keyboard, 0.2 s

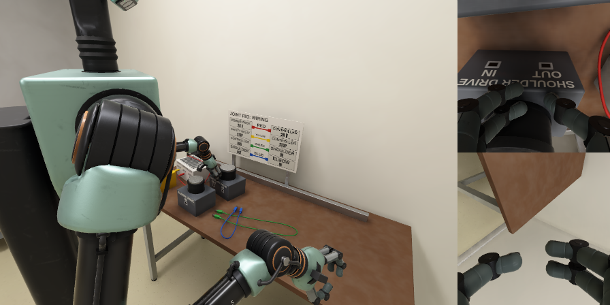R 266 479 376, 76 60 23, 45 -75 49, 23, tips 0 -20 129, 12 19 131, -12 20 131. L -60 599 1109, 31 91 27, -65 0 76, 20, tips 0 20 146, 12 -20 147, -12 -15 145. Base. Camera 717, 1 38 93, 100 -2 0

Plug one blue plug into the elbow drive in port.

L> d2 w2 z13 middle 0 -1 1
